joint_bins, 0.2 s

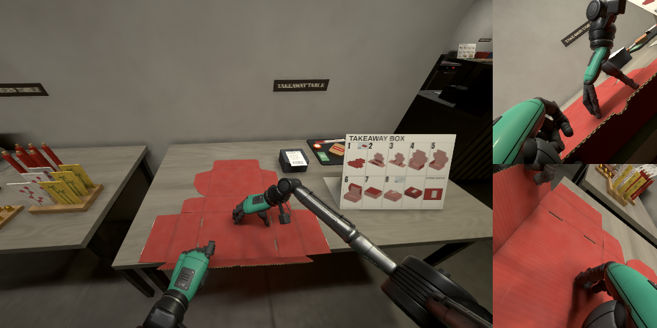R joints 33 26 -40 83 67 -67 -54, 477 -61 794, 1 3 -100, 18 98 3, 96, tips 16 -14 123, 21 106 124, 6 105 124, -13 107 122, -28 104 102. L joints -38 14 -18 129 -9 -13 8, 338 74 835, 54 -20 -82, -76 29 -58, 19, tips 16 -23 106, 17 -71 108, 6 -44 74, -10 -40 66, -22 -39 60. Torso joints 300. Base. Head -5 35. Camera 115 -8 1367, 77 -7 -63, -9 -100 1

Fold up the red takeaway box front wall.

128 128 128 128 128 128 128 255 128 129 128 128 128 128 127 129 128 128 128 128 128 128 128 136 130 127 129 131 120 129 49 128 128 128 128 128 128 128 128 128 128 128 128 128 128 128 128 128 128 128 128 128
